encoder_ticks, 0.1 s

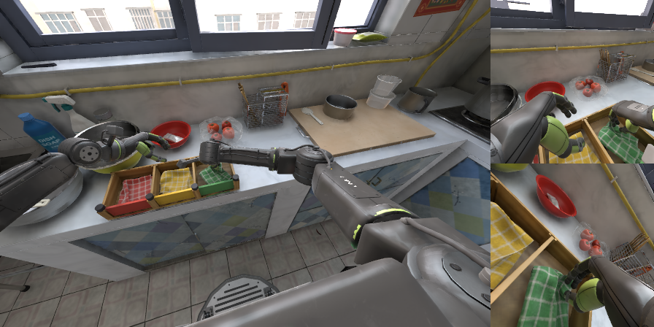R joints 67 13 -82 79 27 -78 66, 586 -22 63, 5 -15 -99, 100 3 5, 9, tips 15 36 124, 25 60 126, 7 59 125, -10 40 64, -22 40 57. L joints 70 52 -74 90 87 -36 37, 591 156 183, 0 -61 -79, -99 11 -9, 47, tips 15 -16 125, 24 -78 125, 7 -78 126, -10 -40 66, -22 -39 59. Torso joints 416. Base. Head -15 48. Camera 100 -19 604, 64 -17 -74, -26 -97 0
2807,2191,1111,2945,2359,1158,2798,9,15,36,124,25,60,126,7,59,125,-10,40,64,-22,40,57,2839,2637,1208,3074,3033,1642,2468,47,15,-16,125,24,-78,125,7,-78,126,-10,-40,66,-22,-39,59,416,0,0,2048,1877,2594

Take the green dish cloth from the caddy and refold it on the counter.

2813,2182,1116,2932,2362,1150,2799,27,15,26,124,24,68,126,7,68,125,-10,40,66,-21,40,59,2839,2637,1208,3074,3033,1642,2468,47,15,-16,125,24,-78,125,7,-78,126,-10,-40,66,-21,-39,59,416,0,0,2048,1876,2593
